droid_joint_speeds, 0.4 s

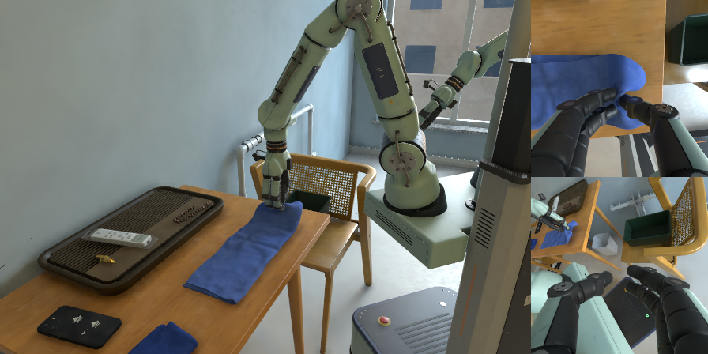R joints -86 -10 -66 146 12 32 42, 339 -32 960, 9 66 -75, 67 -60 -44, 21, tips 0 -23 176, 15 21 178, -15 21 178. L joints 53 -3 -5 135 -25 37 77, 232 525 820, 3 -3 -100, 67 -74 5, 1, tips 0 10 178, 15 -14 178, -15 -13 178. Torso joints 399. Camera -782 872 1384, 87 -26 -41, -30 -95 -4

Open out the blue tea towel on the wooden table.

[0.00, 0.00, 0.00, 0.00, 0.00, 0.00, 0.00, 0.86, 0.000, 0.000, 0.000, 0.000, 0.000, 0.000, 0.000, 0.000, 0.000, 0.12, -0.15, -0.47, -0.43, 0.46, 0.74, -1.24, 1.00, 0.000, 0.000, 0.000, 0.000, 0.000, 0.000, 0.000, 0.000, 0.000, 0.000]
